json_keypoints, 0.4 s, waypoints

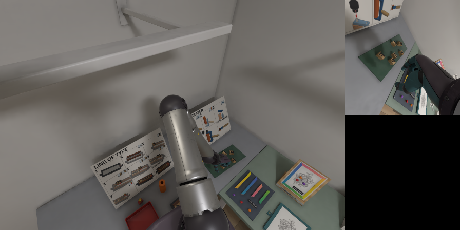R 295 -341 107, -29 -8 -95, 31 -95 -1, 26, tips 15 18 124, 15 75 125, 6 44 74, -10 40 66, -21 39 59. Base. Camera 17 116 969, 65 -32 -69, -44 -90 0
{"arm": {"points": [329.7, -331.3, 221.2, 287.7, -319.5, 107.1, 301.8, -363.2, 106.6], "thumb": [14.8, 18.3, 124.1], "index": [15.0, 74.6, 125.0], "middle": [6.5, 43.8, 74.1], "ring": [-10.3, 40.3, 66.0], "little": [-21.1, 38.9, 59.5]}, "base": [0.0, 0.0, 0.000]}

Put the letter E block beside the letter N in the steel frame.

{"arm": {"points": [343.8, -407.0, 210.3, 297.5, -433.6, 100.4, 335.1, -459.6, 100.4], "thumb": [14.9, 18.1, 124.1], "middle": [6.5, 43.8, 73.3], "ring": [-10.3, 40.7, 65.8], "little": [-20.9, 38.8, 59.5]}, "base": [-0.2, -0.1, 0.000]}
